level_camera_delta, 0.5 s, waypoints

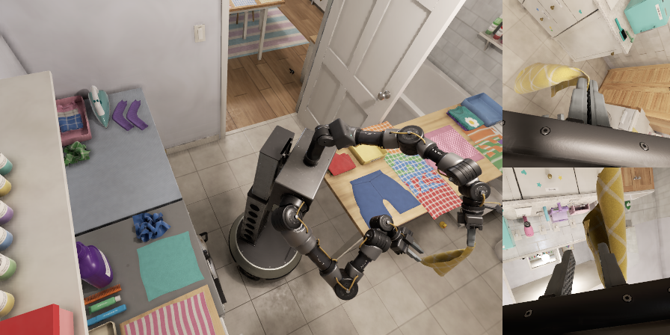R 829 1146 370, 80 28 -54, 56 0 83, 32. L 925 968 366, 14 68 -72, -55 -55 -63, 2. Base. Camera 2238, 8 83 56, 100 -9 0

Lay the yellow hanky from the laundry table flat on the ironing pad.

R538514473 L500500500500500500501 B500500500
